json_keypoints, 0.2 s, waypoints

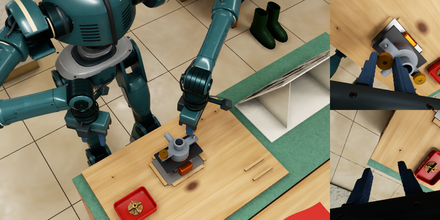R 386 -213 183, 0 0 -100, 74 68 0, 44. L 507 48 172, 0 0 -100, 52 -85 0, 27. Base. Camera 959 -367 1103, -48 34 -81, 57 82 0
{"right": {"points": [385.9, -213.0, 303.3, 362.2, -234.7, 183.3, 409.5, -191.3, 183.3]}, "left": {"points": [506.7, 49.0, 291.8, 519.0, 28.5, 171.9, 494.5, 68.4, 171.6]}, "base": [0.0, 0.0, 0.000]}

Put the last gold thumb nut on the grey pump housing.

{"right": {"points": [386.0, -213.3, 303.3, 362.2, -235.1, 183.3, 409.6, -191.7, 183.3]}, "left": {"points": [506.9, 50.0, 287.7, 516.7, 33.6, 167.8, 497.3, 65.1, 167.7]}, "base": [0.0, -0.2, 0.000]}
